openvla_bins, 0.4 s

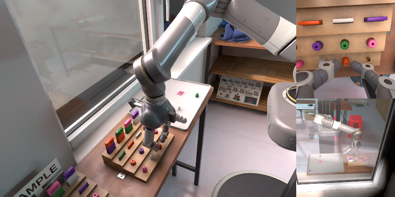R 38 148 675, 10 81 58, 58 -52 63, 18, tips 0 -22 176, 30 120 161, 0 20 178, -30 125 157. Camera 552, -8 -82 -56

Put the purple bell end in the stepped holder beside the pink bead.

127 119 122 128 128 128 31 128 128 128 128 126 129 128 128 128 128 128 128
